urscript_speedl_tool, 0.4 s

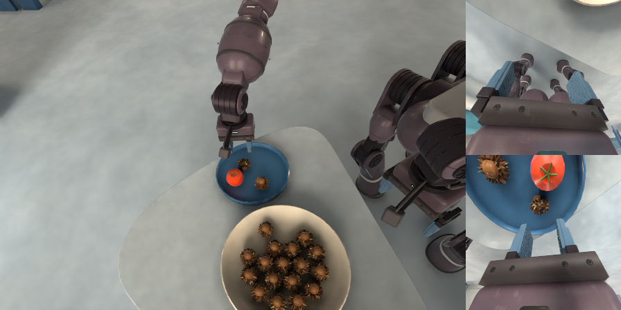R -71 624 519, 1 100 0, -100 1 7, 44. L 264 529 253, 0 100 0, -46 0 89, 94. Camera 1113, -11 78 61, 99 15 0

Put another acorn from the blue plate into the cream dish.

speedl(in_tool([0.036, -0.007, 0.032, 0.00, 0.00, 0.03]), a=5) # right
rq_move(110) # right
speedl(in_tool([0.000, 0.000, 0.000, 0.00, 0.00, 0.00]), a=5) # left
rq_move(0) # left
